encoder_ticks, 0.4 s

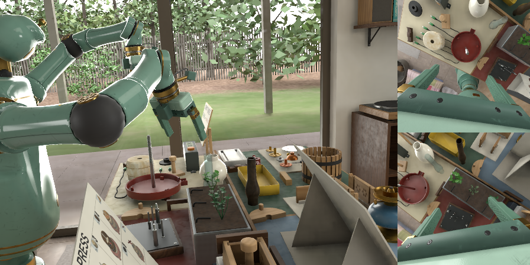R joints 104 56 -77 113 119 -100 59, 509 -217 1114, 37 21 -91, 50 -86 0, 110. L joints 142 34 -112 92 163 -115 90, 472 181 1207, 1 0 -100, 0 -100 0, 110. Torso joints 318. Base. Camera 217 -1133 1332, 33 92 -22, 93 -35 -7
3228,2683,1170,3339,3400,915,2719,110,3658,2431,774,3089,3904,741,3074,110,318,0,0,2048

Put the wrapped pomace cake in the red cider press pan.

3225,2687,1171,3337,3399,918,2713,110,3657,2425,774,3085,3905,741,3075,110,318,-12,79,2105
